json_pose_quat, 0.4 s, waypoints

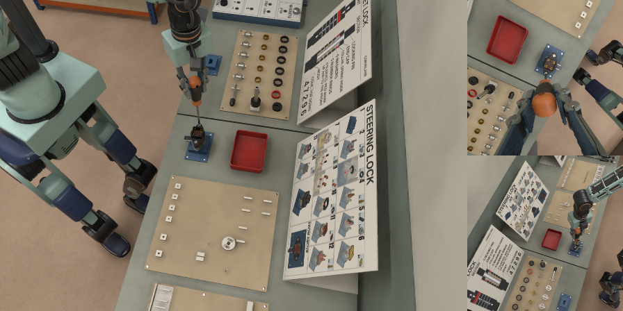R 376 227 1050, 0 0 -100, -48 -88 0, 31. Base. Camera 762 -244 1768, -24 42 -87, 87 50 0
{"arm": {"position": [0.376, 0.227, 1.050], "rotation": [0.002, -0.969, 0.248, 0.002], "gripper": 0.031}, "base": [0.000, 0.000, 0.000]}

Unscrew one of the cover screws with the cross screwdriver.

{"arm": {"position": [0.376, 0.225, 1.050], "rotation": [0.000, -0.754, 0.657, -0.002], "gripper": 0.022}}
